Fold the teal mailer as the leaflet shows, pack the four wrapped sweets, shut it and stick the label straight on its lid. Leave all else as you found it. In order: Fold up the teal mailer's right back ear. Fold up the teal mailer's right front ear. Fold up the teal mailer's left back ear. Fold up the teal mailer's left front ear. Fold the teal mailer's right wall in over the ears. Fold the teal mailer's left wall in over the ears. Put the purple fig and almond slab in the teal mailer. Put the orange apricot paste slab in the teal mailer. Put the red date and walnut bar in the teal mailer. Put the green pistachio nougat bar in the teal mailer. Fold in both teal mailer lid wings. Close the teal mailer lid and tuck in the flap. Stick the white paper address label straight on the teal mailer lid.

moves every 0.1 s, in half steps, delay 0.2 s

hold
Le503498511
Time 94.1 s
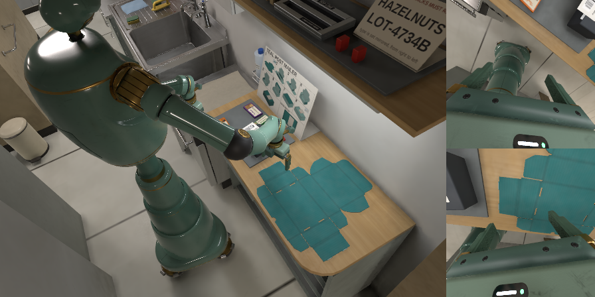C551 R516773439496600502574504432110e485673390 L432754489500600500573500432110e361706507

Le506492529
Le507490539
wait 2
R498498499 L498498499
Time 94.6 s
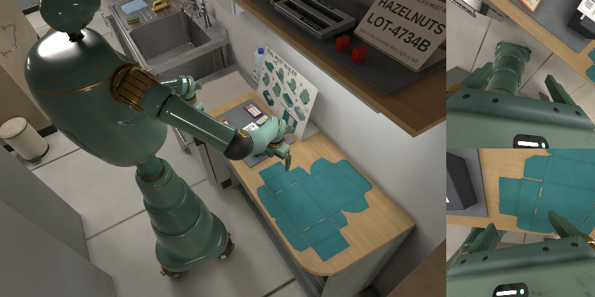C551 R516773439496600502574504432110e485673390 L432754489500600500573500432110e362704512

hold
hold
hold
B500498499
B501495496
B501490493
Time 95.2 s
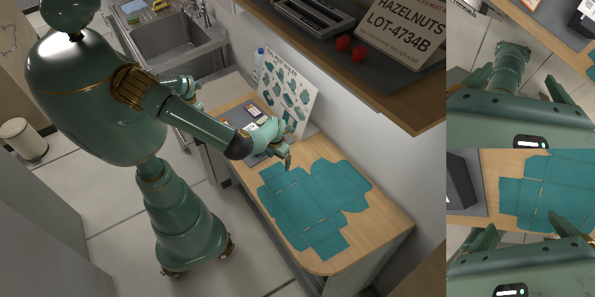C551 R516773439496600502574504432110e486673390 L432754489500600500573500432110e362704512

B501484489
B502479485
B502475482
B502470479
B503466476
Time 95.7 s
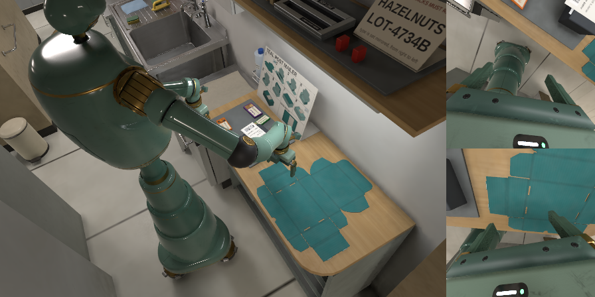C551 R523773427496600502570504429110e490673380 L441754481500600500570500429110e372704507

B503462473
B503459471
B503456470
B503454468
B503452466
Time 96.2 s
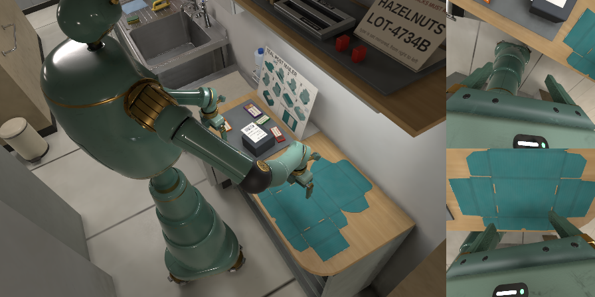C551 R535773400496600503563504422110e498673356 L460754461500600500563500422110e393704494

B503451465
B504450465
B504450465
B503450465
B503451466
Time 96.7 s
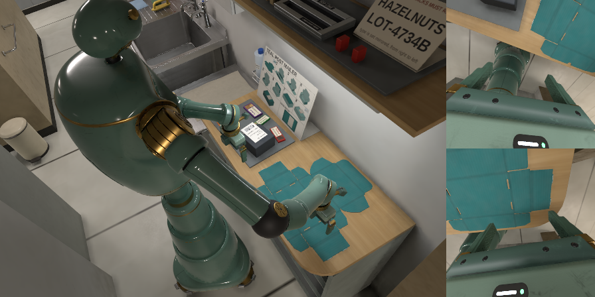C551 R548773363497600503553504415110e505673324 L480754434500600500552500415110e419704475

B503453467
B503455469
B503458470
B503461472
B503464475
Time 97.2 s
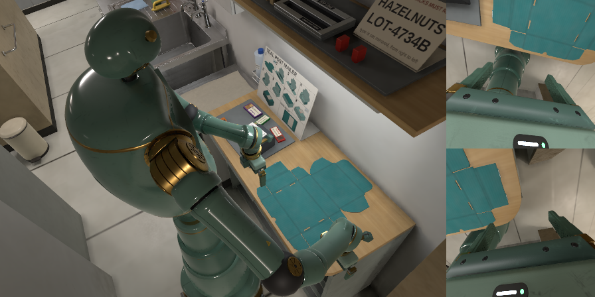C551 R555773327497600504542504409110e507673294 L496754405500600500542500409110e440704454

B503468478
B502473481
B502477484
B501482487
B501487491
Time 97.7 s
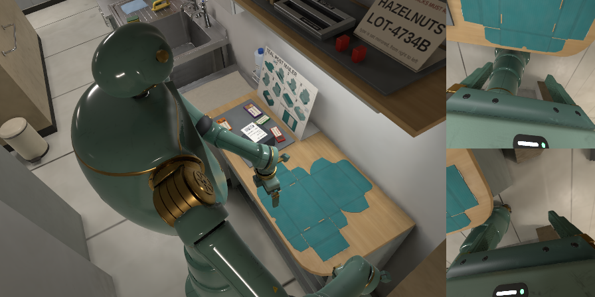C551 R557773304497600504535505406110e507673274 L505754386500600500535500406110e452704439

B501492495
hold
hold
hold
hold
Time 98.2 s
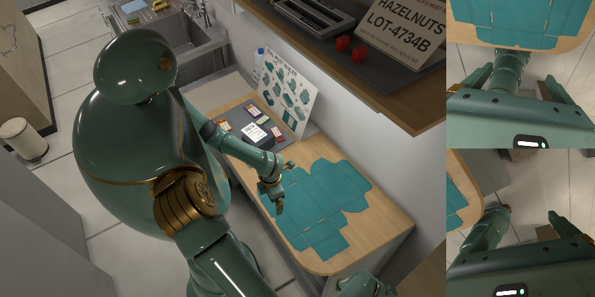C551 R557773298497600504533504406110e507673269 L506754381500600500533500406110e455704435

hold
hold
hold
hold
R509466543500498500484 L511478521501498498500
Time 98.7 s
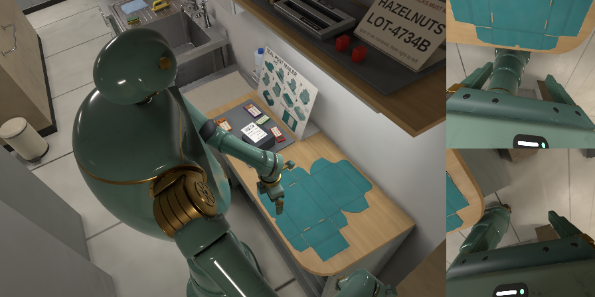C551 R557773298498600504533504406110e507673269 L506754381500600500533500406110e455704435

R522434583500496500469 L523458539502496497500
R530420602500496500500 L530448551502496497500
R527424603500496500484 L529450552502496497500
R528422605500496500500 L530450551503496495500
R528422605500494500484 L530450548503496495500
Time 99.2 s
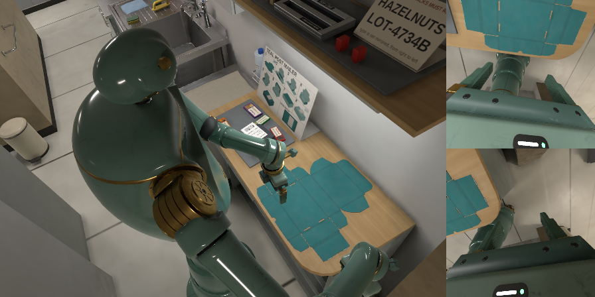C551 R562758317498600504536504407063e513672274 L512744391503600501536500407110e457703439

R526422604 L529450550503496495500e524484530
R526424604499496502484 L529448550502494497500e536472552
R528422605499496502500 L527446549502494497500e545458569
R528424605500494500485 L527446549502496497500e547448577
R526422604 L527446549502496497500e545440576
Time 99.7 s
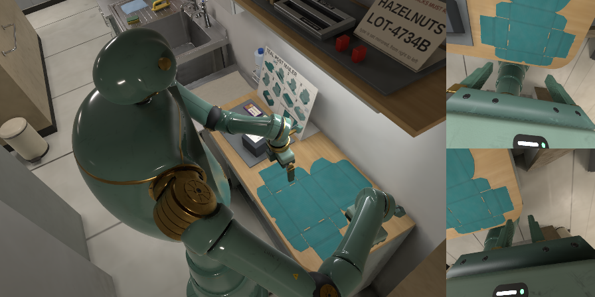C551 R569740342497600503539504408031e523671286 L519732402507600503539500408110e462700446

R525422599500496500484 L529448545502496497500e541436571
R524422596500496500500 L529448545502496497500e535430565
R523428591500494500500 L525450543500496496500e526440553
R513454559 L516468528
L503488511500498500500
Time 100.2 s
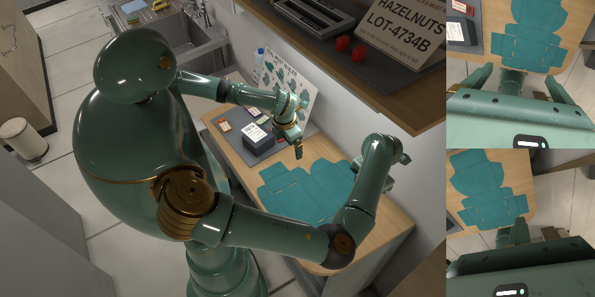C551 R577718370497600503544504410000e536662313 L528717416511599505543500410110e474681467

hold
hold
L499500497
hold
hold
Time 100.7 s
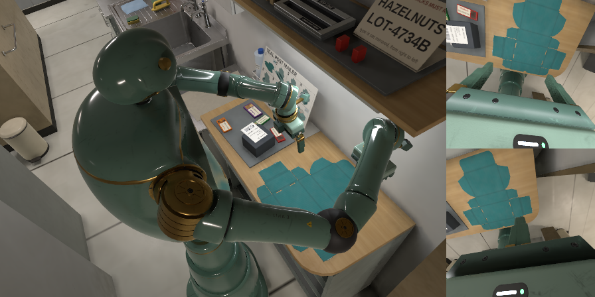C551 R578716373497600503544504410000e536661316 L529716417511599506544500410110e475679468

R499500502
hold
hold
hold
hold
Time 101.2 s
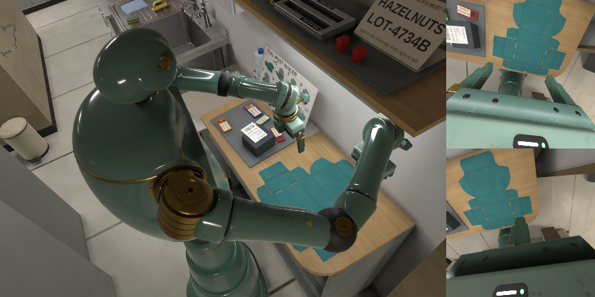C551 R578716373497600503544504410000e536661316 L529716417511599506544500410110e475679468

L499502502
R500506500e503504499 L499508502e504494512
R503516499e503510499 L499516502e510488522
R503524499e503520499 L499524502e512492523
R502530501e501528498 L500532500e509502520
R498540499e501536498 L500540500e509512517
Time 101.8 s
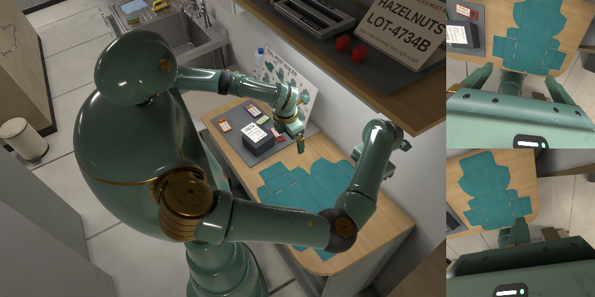C551 R578719373497600503544504410000e537663316 L529719417511599506544500410110e476678472

R498548499e501542498 L500546500e508518514
R498552499e501544498 L500550500e506524513
R500548500e501544498 L498548499e506528510
R500542500e501542498 L499542502e507528509
R500540500e502540497 L497540501e505528508
